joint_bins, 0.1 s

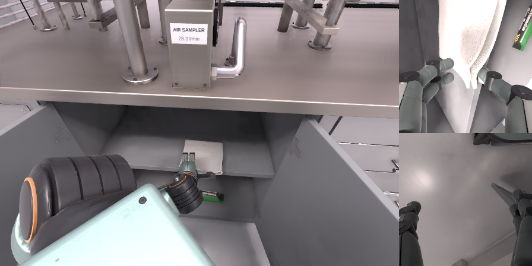R joints -13 0 126 0 -113 -90, 328 -237 348, 0 0 -100, 0 100 0, 126, tips 0 -75 146, 12 74 147, -12 74 147. L joints -34 17 142 -32 -80 61, 346 407 449, 51 61 -60, -39 -46 -80, 33, tips 0 26 145, 12 -24 147, -12 -24 146. Torso joints 255. Head 50 44. Camera 104 63 1021, 46 55 -70, 76 -64 0

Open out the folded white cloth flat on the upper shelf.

128 128 128 128 128 128 255 128 128 128 128 128 128 128 128 128 128 128 128 128 128 128 66 128 128 128 128 128 128 128 128 128 128 128 128
